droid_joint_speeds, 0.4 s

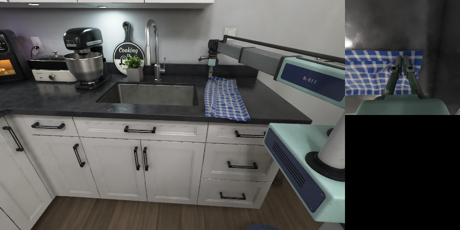R joints -19 92 239 239 0 -92 -61, 936 303 954, 0 0 -100, 98 -17 0, 3. Torso joints 656. Base. Camera -343 532 1314, 87 5 -50, 6 -100 1

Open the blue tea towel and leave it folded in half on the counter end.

[0.00, -0.01, 0.011, 0.011, 0.00, 0.01, -0.02, 0.94, 0.000, 0.000, 0.000, 0.000]
